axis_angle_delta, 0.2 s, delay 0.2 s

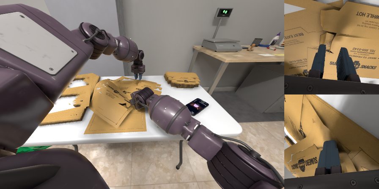R 630 396 17, 20 67 -72, -22 -68 -70, 0. L 817 544 64, 0 1 -100, 37 -93 0, 24. Camera 332 58 416, 59 54 -60, 68 -74 0

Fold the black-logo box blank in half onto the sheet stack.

right position: 0.0 0.0 -0.6; rotation: -0.64 0.76 0.02 0.7; gripper: 0.0
left position: -3.3 1.4 4.4; rotation: -0.08 0.16 -0.98 2.6; gripper: 6.0
